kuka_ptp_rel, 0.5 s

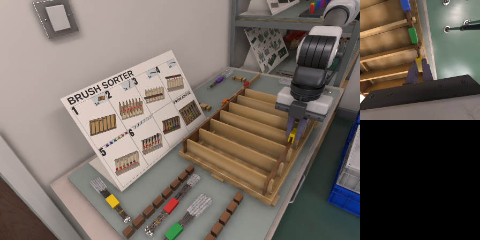R joints 41 107 -86 134 -75 82 3, 539 159 917, 0 0 -100, -100 0 0, 12. Torso joints 599. Base. Camera 455 673 1308, 58 -57 -58, -75 -65 -10

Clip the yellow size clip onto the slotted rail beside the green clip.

PTP_REL {A1 -0.35, A2 -0.63, A3 -1.66, A4 -0.02, A5 -1.32, A6 -0.72, A7 0.06}
GRIP(0.2)
